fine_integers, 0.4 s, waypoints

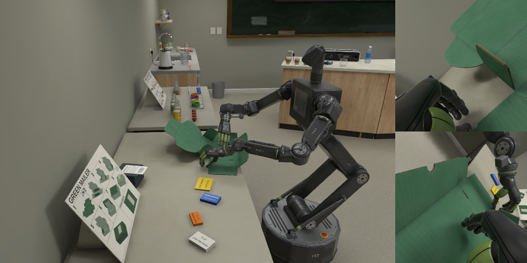R 540 -44 827, 21 1 -98, 7 100 2, 96, tips 15 -13 123, 21 105 124, 4 106 125, -12 107 122, -27 103 103. L 685 189 820, 41 -9 -91, -84 34 -42, 11, tips 15 -34 124, 21 -60 125, 4 -61 125, -13 -61 121, -28 -63 109. Base. Camera 895 1636 1610, -11 -92 -38, -99 12 -1
53951,-4386,82671,1059,29242,221,9600,1506,-1275,12260,2078,10455,12410,386,10625,12500,-1211,10684,12170,-2743,10293,10301,68472,18921,82033,-15906,23151,-4542,1114,1474,-3420,12430,2089,-6013,12545,403,-6056,12535,-1294,-6140,12136,-2787,-6281,10904,0,0,0

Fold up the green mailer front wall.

54183,-5518,82638,455,29389,97,9600,1498,-1195,12240,2057,10511,12386,394,10689,12507,-1210,10699,12166,-2834,10351,10279,64152,19754,81486,-17185,22023,-4221,2079,1474,-2420,12530,2087,-6017,12543,405,-6061,12533,-1291,-6162,12129,-2857,-6349,10946,-5,-1,0
